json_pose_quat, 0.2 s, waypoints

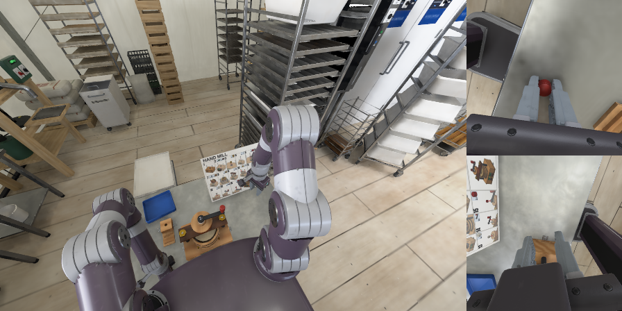R 331 -280 283, 0 -1 -100, -94 -34 0, 31. L 236 208 16, 0 0 -100, 97 24 0, 19. Base. Camera 16 -31 937, 63 -27 -73, -39 -92 0
{"right": {"position": [0.331, -0.280, 0.283], "rotation": [0.003, 0.819, -0.574, 0.002], "gripper": 0.031}, "left": {"position": [0.236, 0.208, 0.016], "rotation": [0.001, -0.617, -0.787, -0.002], "gripper": 0.019}, "base": [0.000, 0.000, 0.000]}

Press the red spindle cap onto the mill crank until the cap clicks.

{"right": {"position": [0.332, -0.280, 0.283]}, "left": {"position": [0.237, 0.208, 0.016], "rotation": [-0.001, -0.617, -0.787, 0.002], "gripper": 0.000}, "base": [0.000, 0.000, 0.001]}
